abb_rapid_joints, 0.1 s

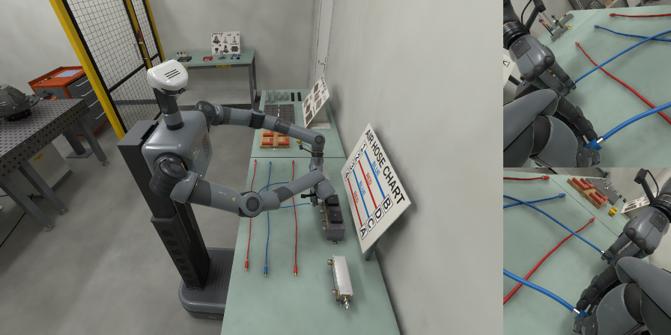R joints 56 4 -44 47 74 -64 -60, 609 87 59, 1 1 -100, -4 100 1, 7, tips 17 34 123, 24 58 125, 6 57 124, -14 43 56. L joints 52 45 -56 55 110 -71 -86, 614 248 59, -2 0 -100, 3 100 0, 7, tips 17 -35 123, 25 -59 125, 6 -58 124, -14 -43 56. Torso joints 788. Base. Camera 458 -774 1012, -13 76 -64, 99 11 -8
T_ROB_R: MoveAbsJ [55.7,4.4,-43.6,46.6,73.7,-64.1,-60.5], vmax, fine, tool0;
T_ROB_R: g_MoveTo 7.1;
T_ROB_R: Set_thumb [17.5,33.5,123.1];
T_ROB_R: Set_index [24.4,57.6,125.1];
T_ROB_R: Set_middle [5.6,56.6,124.0];
T_ROB_R: Set_ring [-13.6,43.1,56.3];
T_ROB_L: MoveAbsJ [52.4,44.6,-56.0,54.8,110.4,-70.9,-85.8], vmax, fine, tool0;
T_ROB_L: g_MoveTo 7.3;
T_ROB_L: Set_thumb [17.0,-35.0,123.5];
T_ROB_L: Set_index [24.6,-59.3,124.6];
T_ROB_L: Set_middle [5.6,-58.1,124.3];
T_ROB_L: Set_ring [-13.5,-42.7,56.4];
Set_torso [788.3];
Set_base [0.0,0.0,0.0];

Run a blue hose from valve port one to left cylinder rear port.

T_ROB_R: MoveAbsJ [56.5,3.7,-43.4,44.5,74.2,-63.9,-61.6], vmax, fine, tool0;
T_ROB_R: g_MoveTo 0.0;
T_ROB_R: Set_thumb [20.0,54.0,115.1];
T_ROB_R: Set_index [23.4,45.5,120.1];
T_ROB_R: Set_middle [5.6,47.6,119.5];
T_ROB_R: Set_ring [-13.5,43.1,56.2];
T_ROB_L: MoveAbsJ [52.7,43.8,-56.0,53.4,110.4,-71.1,-86.3], vmax, fine, tool0;
T_ROB_L: g_MoveTo 0.0;
T_ROB_L: Set_thumb [19.4,-56.0,115.0];
T_ROB_L: Set_index [24.1,-47.8,120.1];
T_ROB_L: Set_middle [5.6,-48.1,119.3];
T_ROB_L: Set_ring [-13.4,-42.8,56.4];
